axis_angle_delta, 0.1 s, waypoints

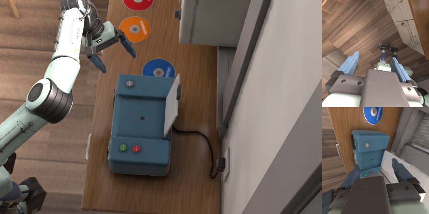R 470 -159 992, 23 -49 -84, 82 -38 44, 94. L 300 267 1112, 0 0 -100, 0 -100 0, 94. Camera -53 -866 2348, 34 33 -88, 75 -66 4

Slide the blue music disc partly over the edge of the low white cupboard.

right position: 6.4 3.3 -5.4; rotation: -0.52 0.01 0.86 16.4
left position: 0.0 0.0 0.0
